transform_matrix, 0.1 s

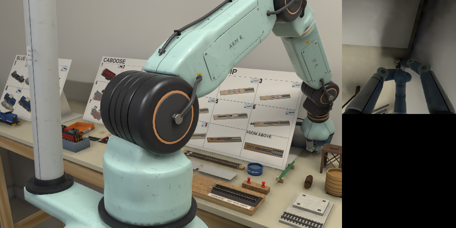R 678 -95 13, 43 7 -90, 87 -31 39, 19, tips 0 19 121, 12 7 147, 18 -8 93. Base. Camera -391 -340 451, 76 59 -29, 61 -79 -2
matrix: 0.248 0.867 0.431 0.678 0.950 -0.305 0.068 -0.095 0.190 0.393 -0.900 0.013; gripper: 0.019; thumb: 0.000 0.019 0.121; index: 0.012 0.007 0.147; middle: 0.018 -0.008 0.093
base: 0.000 0.000 0.000

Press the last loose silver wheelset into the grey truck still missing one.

matrix: 0.248 0.867 0.432 0.678 0.950 -0.305 0.067 -0.095 0.190 0.394 -0.899 0.010; gripper: 0.025; thumb: 0.000 0.028 0.110; index: 0.011 0.007 0.146; middle: 0.017 -0.010 0.096
